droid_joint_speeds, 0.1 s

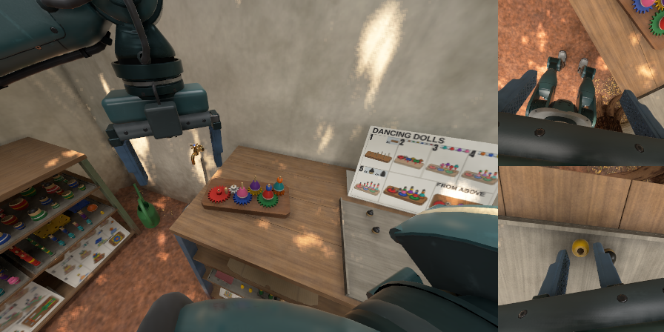R joints 76 117 -126 56 128 -56 38, -28 -764 41, 0 0 -100, -92 40 0, 32. L joints 110 12 -75 97 -67 106 -89, 352 -14 377, 0 0 -100, 0 -100 0, 110. Torso joints 470. Base. Camera 109 -33 550, 72 -30 -62, -39 -92 0

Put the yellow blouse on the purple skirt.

[0.19, -0.05, -0.24, -0.07, 0.04, 0.07, -0.04, 0.71, 0.00, 0.00, 0.00, 0.00, 0.00, 0.00, 0.00, 0.00, 0.000, 0.000, 0.000, 0.00]
